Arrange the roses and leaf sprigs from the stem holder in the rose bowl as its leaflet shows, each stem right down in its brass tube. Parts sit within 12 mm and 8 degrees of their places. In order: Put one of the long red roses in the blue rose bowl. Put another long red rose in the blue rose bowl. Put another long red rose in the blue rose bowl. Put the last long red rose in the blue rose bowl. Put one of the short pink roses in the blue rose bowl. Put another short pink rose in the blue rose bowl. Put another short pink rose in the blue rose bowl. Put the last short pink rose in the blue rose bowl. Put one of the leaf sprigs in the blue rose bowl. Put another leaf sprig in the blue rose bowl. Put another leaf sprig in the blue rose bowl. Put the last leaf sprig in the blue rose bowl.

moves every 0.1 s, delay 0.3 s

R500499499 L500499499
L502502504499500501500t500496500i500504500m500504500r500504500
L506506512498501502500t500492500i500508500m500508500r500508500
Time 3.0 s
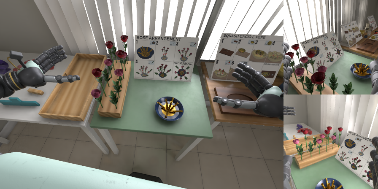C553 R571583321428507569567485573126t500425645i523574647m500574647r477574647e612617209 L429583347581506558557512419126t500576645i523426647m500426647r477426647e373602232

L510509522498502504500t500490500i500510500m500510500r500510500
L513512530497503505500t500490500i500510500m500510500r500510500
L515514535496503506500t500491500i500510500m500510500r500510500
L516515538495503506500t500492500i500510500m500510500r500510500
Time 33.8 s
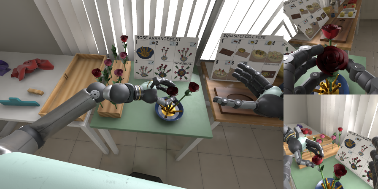C553 R571583320428507569567485573126t500425645i523574647m500574647r477574647e612617209 L530617341591532528522522405043t500531645i523479647m500470647r477493646e401616287

Lt500505500i500494500m500495500r500494500
Lt500508500i500485500m500492500r500487500
Lt500511500i500484500m500489500r500482500
Lt500512500i500486500m500488500r500481501
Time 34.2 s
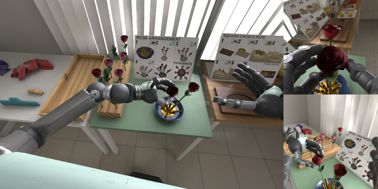C553 R571583321428507569567485573126t500425645i523574647m500574647r477574647e612617209 L530617341591532528522522405047t500533645i523477647m500469647r477490646e401616287

Lt500513500i500489500m500488500r500479501
Li500492500r500480500
Lt500505500m500496500
Lt500501500m500499500
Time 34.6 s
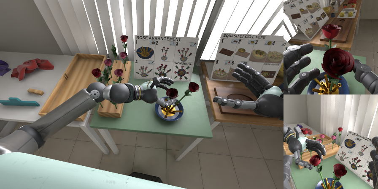C553 R571583321428507569567485573126t500425645i523574647m500574647r477574647e612617209 L530617341591532528522522405072t500545645i523460647m500455647r477469647e401616287

L496498498t500499500m500501500
L490496496t500498500m500502500
L483494494t500497500m500503500
L476491492m500503500
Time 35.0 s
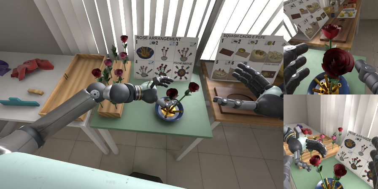C553 R571583320428507569567485573126t500425645i523574647m500574647r477574647e612617209 L530617341591532528522522405080t500550645i523455647m500452647r477456647e400615287

L470493499499498500500
L467499512498495500500
L467502525497492501500
L468502534497489501500
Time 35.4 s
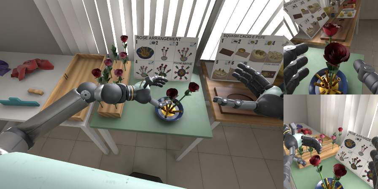C553 R571583320428507569567485573126t500425645i523574647m500574647r477574647e612617209 L522614339590532528522521405075t500547645i523455647m500454647r477455647e394613284

L470500540497488501500
L473499543497488501500
L475496544497487501500
L477495544497487501500
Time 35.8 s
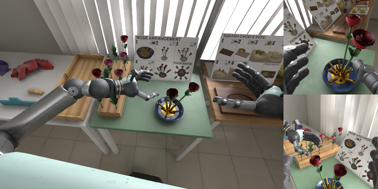C553 R571583321428507569567485573126t500425645i523574647m500574647r477574647e612617209 L506615353585535540537517409075t500547645i523455647m500455647r477455647e385606281

L478495545498487501500
L478495545498487500500e506495514
L478495546498487500500
L478495545498488501500
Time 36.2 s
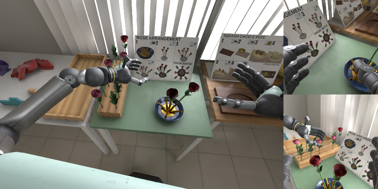C553 R571583321428507569567485573126t500425645i523574647m500574647r477574647e612617209 L496613374575538554553514416075t500547645i523455647m500455647r477455647e387605286

L478496544498488501500
L478496545498488501500
L478497545498488500500
L477497544498489500500
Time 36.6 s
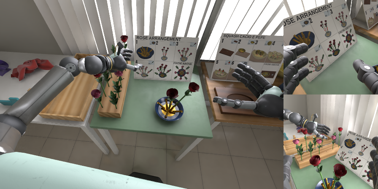C553 R571583320428507569567485573126t500425645i523574647m500574647r477574647e612617209 L486612395564540566568511427075t500547645i523455647m500455647r477455647e390603293

L476497544498489501500
L475497544498489501500e514490520
L477498542499489500500e514490519
L478498538499490500500
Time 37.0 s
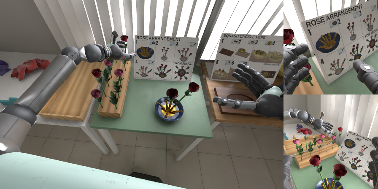C553 R571583320428507569567485573126t500425645i523574647m500574647r477574647e612617209 L477611412554543573578509437075t500547645i523455647m500455647r477455647e395602298

L482498532499492500500
L486497524499493500500
L492498515
L496498505500498501500
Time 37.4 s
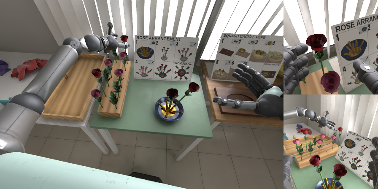C553 R571583320428507569567485573126t500425645i523574647m500574647r477574647e612617208 L467610431542545579586508450075t500547645i523455647m500455647r477455647e401597307

hold
hold
hold
L502503506t500498500i500503500m500503500r500503500
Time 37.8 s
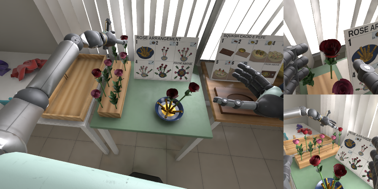C553 R571583320428507569567485573126t500425645i523574647m500574647r477574647e612617208 L463610436538545581588508454075t500547645i523455647m500455647r477455647e405595310

L505507513t500496500i500505500m500505500r500505500
L508509517
L508509517t500496500i500505500m500505500r500505500
L507507514t500496500i500505500m500505500r500505500
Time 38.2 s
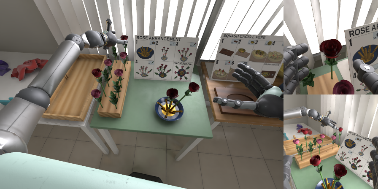C553 R571583320428507569567485573126t500425645i523574647m500574647r477574647e612617209 L465611439538546581588508454071t500546645i523457647m500457647r477458647e408595312

L506505511t500496500i500505500m500505500r500505500
L504504507t500495500i500505500m500505500r500505500
L502502504t500495500i500505500m500505500r500505500
Lt500495500i500505500m500505500r500505500
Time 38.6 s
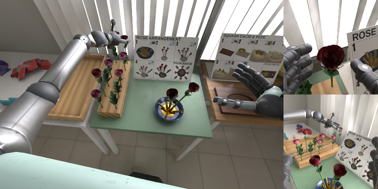C553 R571583320428507569567485573126t500425645i523574647m500574647r477574647e612617208 L467615446538546581588508454062t500542645i523462647m500462647r477462647e413593315

Lt500495500i500505500m500505500r500505500
Lt500495500i500505500m500505500r500505500
Lt500495500i500506500m500505500r500505500
Lt500495500i500506500m500506500r500505500
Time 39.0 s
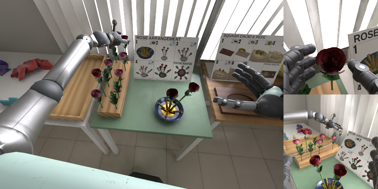C553 R571583320428507569567485573126t500425645i523574647m500574647r477574647e612617208 L468616448538545581589508454050t500536645i523468647m500468647r477469647e416592317

Lt500499500i500506500m500501500r500505500
Li500506500r500505500
Li500506500r500505500
Li500506500r500505500
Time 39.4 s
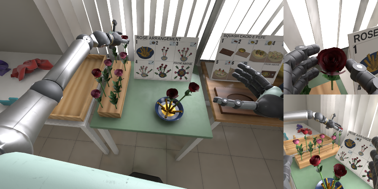C553 R571583320428507569567485573126t500425645i523574647m500574647r477574647e612617208 L468616448538545581589508454044t500533645i523475647m500471647r477475647e416592317

Li500506500r500505500
Li500506500r500505500
Li500506500r500505500
Li500506500r500505500
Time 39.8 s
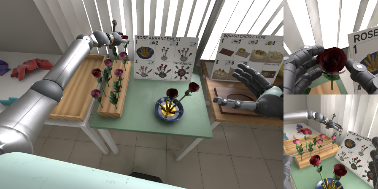C553 R571583320428507569567485573126t500425645i523574647m500574647r477574647e612617208 L468616448538545581589508454045t500533645i523481647m500470647r477480647e416592317

Li500501500r500505500
L500498499i500500499r500505500
L500495499r500505500
L499490499r500506500
